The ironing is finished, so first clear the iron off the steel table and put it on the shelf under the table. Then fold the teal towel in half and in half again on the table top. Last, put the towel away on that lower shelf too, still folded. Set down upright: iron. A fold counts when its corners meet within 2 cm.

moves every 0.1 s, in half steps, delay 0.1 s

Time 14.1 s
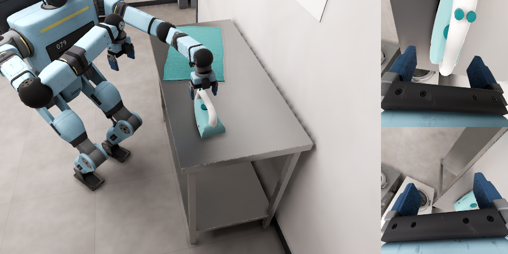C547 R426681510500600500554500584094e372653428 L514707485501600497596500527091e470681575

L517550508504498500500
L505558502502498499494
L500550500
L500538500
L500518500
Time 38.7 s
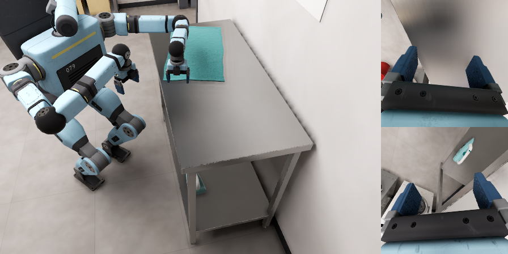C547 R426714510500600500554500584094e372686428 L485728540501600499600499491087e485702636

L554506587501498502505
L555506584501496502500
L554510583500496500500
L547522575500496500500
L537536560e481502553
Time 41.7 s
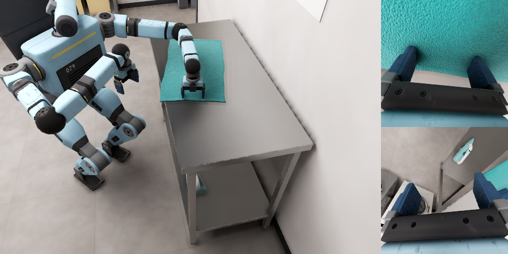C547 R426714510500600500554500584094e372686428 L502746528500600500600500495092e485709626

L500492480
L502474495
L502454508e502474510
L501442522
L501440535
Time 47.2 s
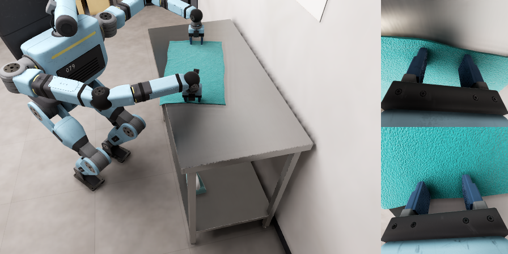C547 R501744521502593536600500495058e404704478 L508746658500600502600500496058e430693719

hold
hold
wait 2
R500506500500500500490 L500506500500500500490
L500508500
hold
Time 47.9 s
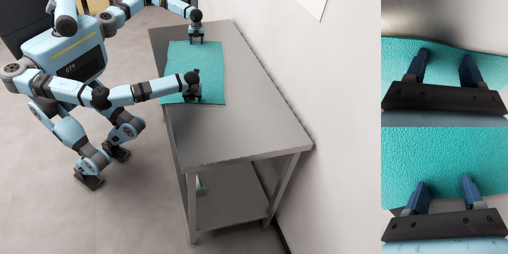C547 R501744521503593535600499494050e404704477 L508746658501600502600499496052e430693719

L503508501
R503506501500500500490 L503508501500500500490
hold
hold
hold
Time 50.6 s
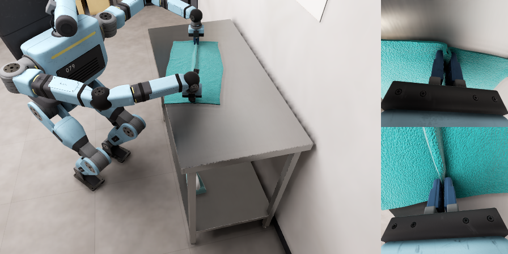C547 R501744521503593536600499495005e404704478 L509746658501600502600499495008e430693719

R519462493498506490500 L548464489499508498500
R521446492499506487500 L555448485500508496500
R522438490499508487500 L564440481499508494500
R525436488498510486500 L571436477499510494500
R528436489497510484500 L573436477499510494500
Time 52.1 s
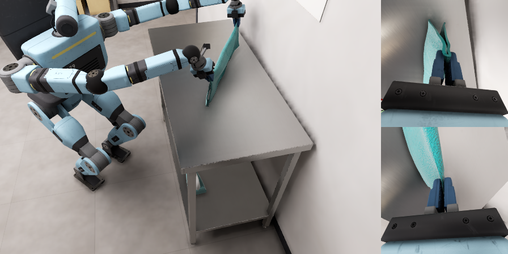C547 R524704512551583522585456471005e404683480 L570707639517598496593483466007e472693678

R517484494499506487500 L549486486499506494500
R509490496 L525492493
hold
L501500502501500497500
hold
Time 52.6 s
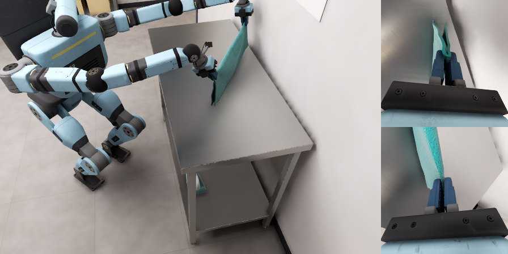C547 R527701511557580519580450468005e404682481 L579704636520598495590479463007e478690665

hold
hold
hold
hold
hold
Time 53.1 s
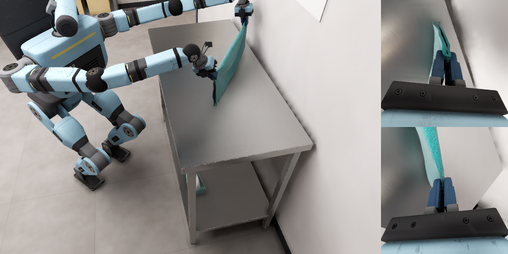C547 R527701511557580519580450468005e404682481 L579704636521598495590479463007e478690666

hold
hold
hold
hold
hold
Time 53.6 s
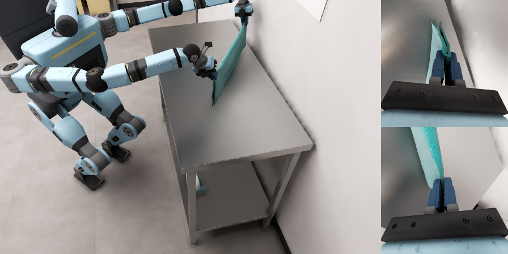C547 R527701511557580519580450468005e404682481 L579704636521598495590479463007e478690666

hold
hold
hold
hold
hold
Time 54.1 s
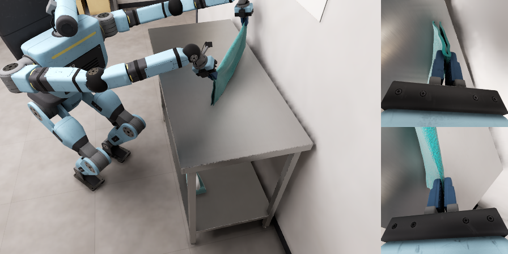C547 R527701511557580519580450468005e404682481 L579704636521598495590479463007e478690666

hold
hold
hold
hold
hold
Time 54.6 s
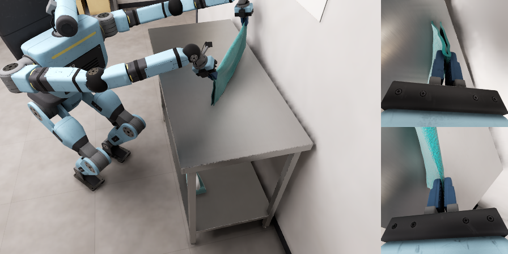C547 R527701511557580519580450468005e404682481 L579704636521598495590479463007e478690666

hold
hold
hold
hold
hold
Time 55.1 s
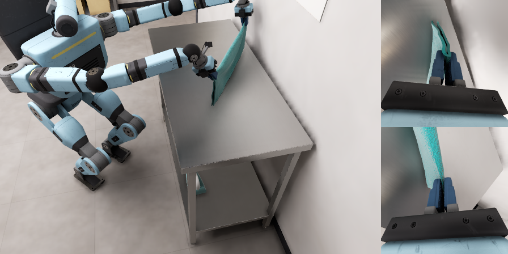C547 R527701511557580519580450468005e404682481 L579704636521598495590479463007e478690666

hold
hold
hold
hold
hold
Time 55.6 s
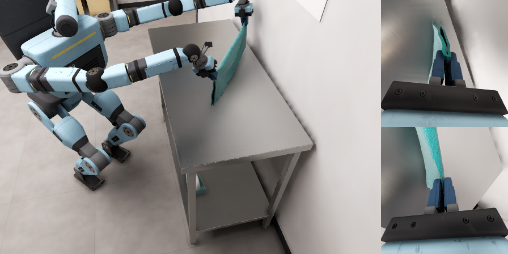C547 R527701511557580519580450468005e404682481 L579704636521598495590479463007e478690666

hold
hold
hold
hold
R486508507501502502500 L486506507
R470518512503502505500 L471516514
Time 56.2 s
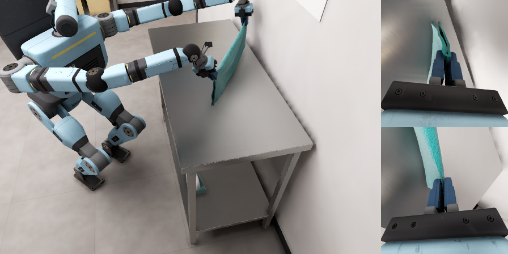C547 R527701511557580519580450468005e404682481 L578704636521598495590479463007e478690666

R458524515502502510500 L460522519
R451528519503500512500 L452526520e465514567
R448532520505500511500 L449530524
R448534520503502512500 L448532522
R446540521504502514500 L446540521498500501500
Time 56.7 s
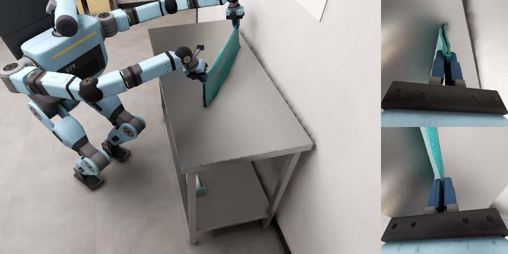C547 R516708515551583520584457466005e400684468 L568710641521598496590479463007e470694681

R444548522504500514500 L445546524
R444552522503500516500 L443548525
R442550523503500516500 L442550523
R444546522503500512500 L445550524
R445546524502500510500 L445546524
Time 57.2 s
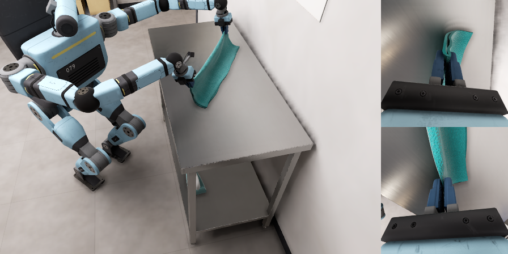C547 R499722522540589523588470464005e397689459 L551724648521598495590478463007e457698698

R447544523502500510500 L445544524
R446542521503500507500 L446542521
R451538519503500505500 L452536520
R458536518501500506500 L458534518499500503500
R467530514 L465532514
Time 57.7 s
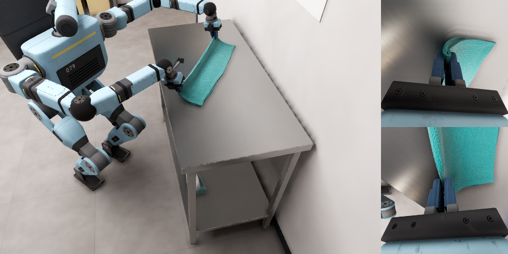C547 R484734528534591525590476463005e393694452 L537735654521598495590478463007e444697710

R472528511502500504500 L472530511
R477524508 L477524508
R481522507502500504525 L480520509500500500523
R480512509 L480512509
R480502509498500501540 L480502509500500500540
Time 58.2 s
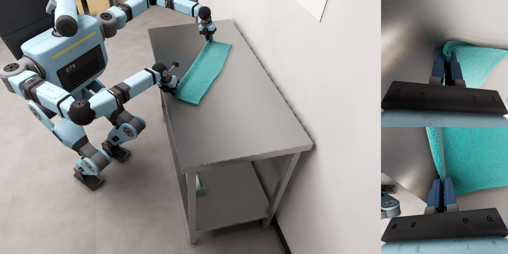C547 R478741531532591525590479463005e391697449 L529743657521598495590479463015e437695715

R477494508498500501540 L477496508500500500531
R477492508500500500521 L477492508
R482484509 L484482508
R489472505 L490472502
R498456501 L498458501
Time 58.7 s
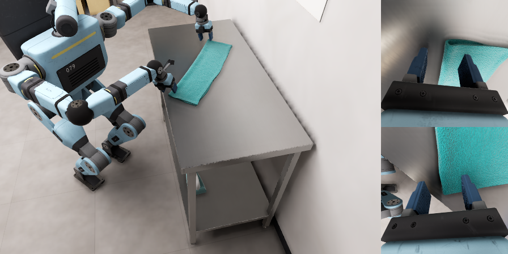C547 R472738533532592525590479463056e390696448 L524740659521598495590479463056e432693718

R507446497 L505446497
R514444493 L513444494
R518448491 L519448493
R519458493 L521460492
R517472494 L517472494
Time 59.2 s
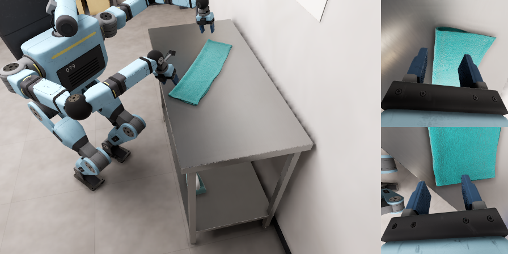C547 R475724532532592525590479463056e391689449 L527726658521598495590479463056e435694716

R510486498 L509484496
hold
R500498500 L500500500
hold
R498500496 L501500497500498500500
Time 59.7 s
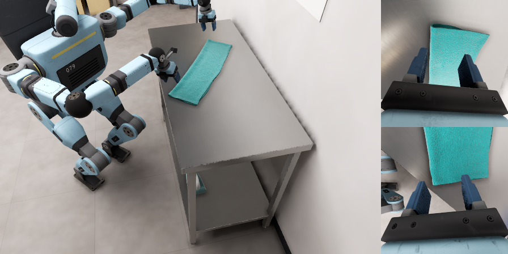C547 R477721531532592525590479463056e391687450 L529723658521598495590479463056e437694715

R483502479499500503500 L498500486501490502500
R467502458498500505500 L496502473499482503500
R457500441496500506500 L495502461499476503500
R449498434496502506500 L492502455500470504500
R444500427494502507500 L492502451500468504500
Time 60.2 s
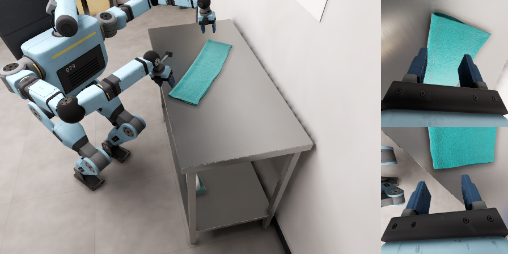C547 R469721521529593523591481463056e386687442 L528723651519598497596481477056e440695713

R440502424494500507500 L491502449500468504500
R439502423494500507500 L491502449500466504500
R439502423494500510500 L491502449498466505500
R439504423494500510500e437490450 L493502448498466505500e531502472
R440504424495502509500 L493502448498466505500
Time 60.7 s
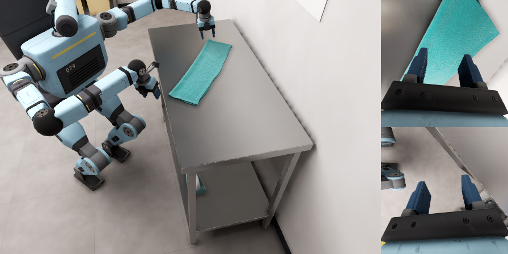C547 R454721502523596518592485463056e370686426 L526724638515599502599485506056e449698706

R441506422494502507500 L491500449500468504500
R440506420494500507500 L491504449500468504503
R439506423494500510500 L493502448497466504500
R439508423494500510500 L491502449497466504509
R442510424494500507500 L491502449497468504500
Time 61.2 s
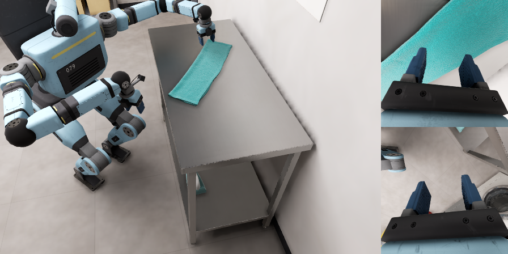C547 R437723480516598513592489463056e351686413 L523724623510599505592489538059e458699698

R440510424494502507500e424498470 L492502446497468504506
R439510423494502510500 L492504446495466504500
R442512424495500509500 L491504449495466504506
R440514424495500509500 L491502449497466504500e523500469
R440514424494502507500 L492502446496466502505
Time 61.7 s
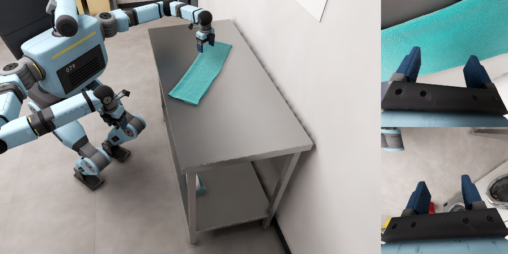C547 R419726457509599507593495463056e329687405 L521725607504600504573494569077e465701688

R442514424494502507500 L492500446495466503500
R444514427494500507500e430500491 L492502451495468504505
R448512432494500507500 L493504452497470504500
R451512439494500507500 L493502457496474502503
R461510450496500506500 L495500465496478502500
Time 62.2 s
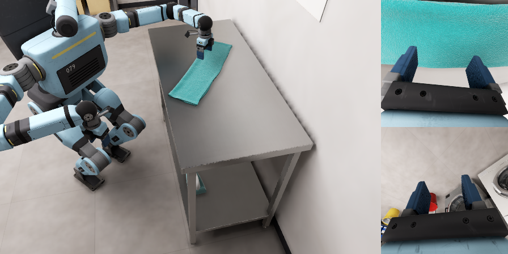C547 R403730437503600502593498462056e309689402 L519726593501600501548499588090e471702679

R470508461495502504500 L496502473498484501500
R483504479 L500502487500492500500
hold
R500500500 L500500500
hold
hold
